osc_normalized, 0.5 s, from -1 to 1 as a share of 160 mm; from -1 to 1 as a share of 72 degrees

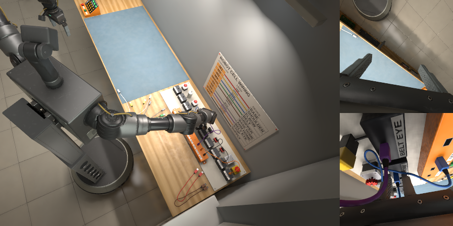R 616 -469 69, 26 51 -82, -89 45 0, 24. L 368 436 442, 0 0 -100, 0 100 0, 110. Base. Camera -103 -584 1360, 42 18 -89, 59 -80 11

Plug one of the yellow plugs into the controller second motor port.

[-0.146, -0.294, 0.390, -0.004, -0.001, 0.004, 0.57, 0.000, 0.000, 0.000, 0.000, 0.000, 0.000, -1.00, 0.000, 0.000, 0.000]
